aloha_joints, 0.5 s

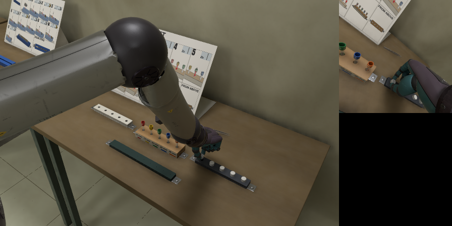R joints 17 78 22 76 2 -8 -35, 689 27 37, 6 2 -100, 96 26 6, 2, tips 15 34 124, 16 59 125, 7 44 70, -10 40 62, -21 40 56. Torso joints 837. Base. Camera 181 -442 725, 50 62 -61, 78 -63 0
[0.292, 1.357, 0.383, 1.321, 0.028, -0.140, -0.619, 0.02, 0.015, 0.034, 0.124, 0.016, 0.059, 0.125, 0.007, 0.044, 0.070, -0.010, 0.040, 0.062, -0.021, 0.040, 0.056, 0.837, 0.000, 0.000, 0.000]

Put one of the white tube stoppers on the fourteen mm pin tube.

[0.067, 1.143, 0.258, 1.503, 0.207, -0.184, -0.522, 0.00, 0.016, 0.040, 0.122, 0.017, 0.053, 0.123, 0.007, 0.044, 0.065, -0.010, 0.040, 0.059, -0.021, 0.041, 0.053, 0.837, 0.000, 0.000, 0.000]
